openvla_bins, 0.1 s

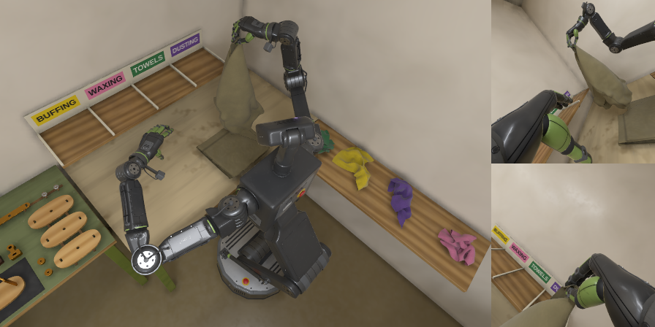R -41 -489 1170, -60 18 78, -67 -65 -36, 0, tips 15 37 124, 22 49 125, 5 49 127, -12 47 122, -28 86 110. L -317 -78 1179, 16 -6 99, -31 94 11, 96, tips 15 12 123, 21 -106 124, 4 -106 125, -13 -107 122, -28 -104 102. Base. Camera 1318, 7 -54 -84

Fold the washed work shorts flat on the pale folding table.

125 131 124 129 126 127 0 128 128 128 128 128 128 128 128 128 128 128 128 128 128 128 127 128 127 131 131 131 255 128 128 128 128 128 128 128 128 128 128 128 128 128 128 128 128 128 128
